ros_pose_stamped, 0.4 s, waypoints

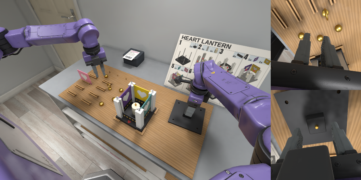R 595 -262 73, 0 0 -100, -99 -12 0, 60. L 496 186 166, 0 -1 -100, 81 -58 0, 24. Base. Camera 173 -265 580, 55 41 -73, 55 -83 -5
right_pose: {position: {x: 0.5950, y: -0.2622, z: 0.0730}, orientation: {x: -0.748, y: 0.664, z: 0.000, w: 0.000}}
right_gripper: {position: 0.0602}
left_pose: {position: {x: 0.4964, y: 0.1863, z: 0.1664}, orientation: {x: 0.889, y: 0.458, z: 0.000, w: 0.003}}
left_gripper: {position: 0.0244}
base: {forward: 0.0000, left: 0.0000, turn_left: 0.000}

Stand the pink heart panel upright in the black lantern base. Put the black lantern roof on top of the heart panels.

left_pose: {position: {x: 0.5043, y: 0.3447, z: 0.1335}, orientation: {x: 0.741, y: 0.671, z: 0.001, w: 0.001}}
base: {forward: 0.0001, left: 0.0000, turn_left: 0.000}
